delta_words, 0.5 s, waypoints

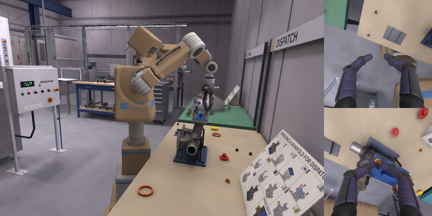R 274 242 1117, 0 100 -1, 23 0 -97, 12, tips 0 -14 146, 0 14 146. L 164 171 1594, 0 100 0, 16 0 -99, 26, tips 0 22 146, 0 -21 147. Base. Camera 523, 1 22 98, 100 -4 0

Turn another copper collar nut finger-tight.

R left 1 cw 66 close 12t500512495i500482492 L right 0 open 1t500500500i500500500
